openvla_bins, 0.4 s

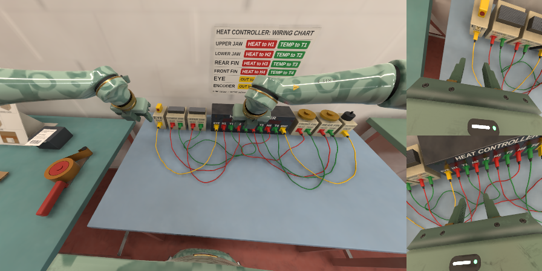R 155 -41 531, 3 30 95, 100 6 -5, 40. L -241 -69 553, 4 31 95, 100 4 -6, 40. Base. Camera 536, 0 -68 -73

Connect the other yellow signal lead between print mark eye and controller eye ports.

145 136 109 128 128 128 92 127 136 108 128 128 128 92 128 128 128
